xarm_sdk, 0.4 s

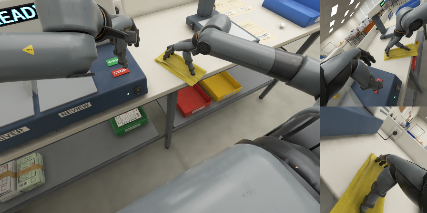R 543 -354 808, -1 5 -100, 95 31 1, 96, tips 17 -28 115, 31 119 116, 6 120 116, -19 119 113. L 485 -132 991, 13 -12 -98, -75 64 -17, 64, tips 17 -7 123, 27 -87 125, 6 -87 125, -13 -40 67. Head -28 56. Camera 113 -33 1273, 50 -26 -83, -47 -88 0
right.set_servo_cartesian([542.5, -354.3, 808.3, 179.5, -3.1, 107.9])
right.set_gripper_position(850)
right.move_thumb(17.0, -27.5, 115.1)
right.move_index(30.5, 118.9, 115.7)
right.move_middle(5.6, 120.2, 116.3)
right.move_ring(-19.3, 119.5, 113.4)
left.set_servo_cartesian([485.2, -131.5, 990.8, -169.9, -0.4, -130.5])
left.set_gripper_position(565)
left.move_thumb(17.2, -6.8, 123.4)
left.move_index(27.2, -87.0, 125.0)
left.move_middle(5.6, -87.0, 124.5)
left.move_ring(-13.1, -40.0, 66.7)
head.move(-28.0, 55.9)

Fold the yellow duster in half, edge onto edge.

right.set_servo_cartesian([536.4, -361.3, 807.1, 179.5, -3.2, 92.2])
right.move_thumb(17.4, -27.7, 115.2)
right.move_index(30.4, 119.0, 115.6)
right.move_middle(5.6, 120.1, 117.0)
right.move_ring(-19.3, 119.8, 113.6)
left.set_servo_cartesian([485.4, -131.8, 990.6, -170.0, -0.4, -130.5])
left.move_thumb(17.1, -6.2, 123.7)
left.move_index(27.7, -87.1, 125.0)
left.move_middle(5.6, -86.7, 124.5)
left.move_ring(-13.3, -40.9, 66.3)
head.move(-27.9, 55.9)
